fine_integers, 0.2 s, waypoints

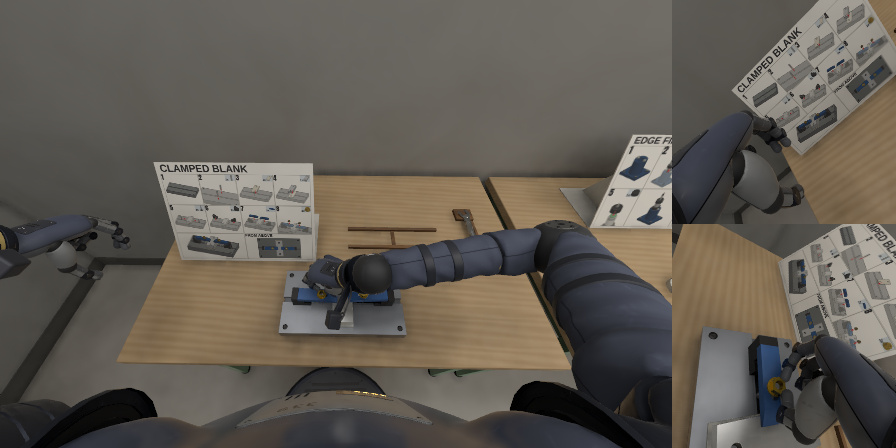R 354 30 84, -1 2 -100, 55 83 1, 0, tips 12 36 106, 21 57 108, 7 44 72, -10 41 63, -22 41 57. L 352 429 272, 0 0 -100, -98 18 0, 49, tips 15 -15 124, 24 -78 125, 6 -79 125, -10 -40 66, -21 -39 60. Base. Camera 125 -1 680, 59 -1 -80, -1 -100 0
35418,2999,8420,-9029,-29937,-297,0,1217,3569,10575,2133,5683,10779,656,4408,7181,-1017,4131,6323,-2170,4058,5710,35174,42929,27210,20156,-24082,54,4884,1492,-1455,12440,2350,-7816,12542,642,-7861,12509,-970,-4042,6612,-2138,-3882,5950,0,0,0

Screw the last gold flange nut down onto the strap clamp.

35226,3062,8438,-9004,-29935,-310,0,1829,3789,10449,1947,5492,10658,653,4407,7189,-1022,4129,6297,-2123,4063,5667,35133,42938,27225,20119,-24102,61,4907,1497,-1463,12441,2343,-7814,12533,637,-7841,12504,-974,-4056,6559,-2116,-3863,5968,-5,0,-1
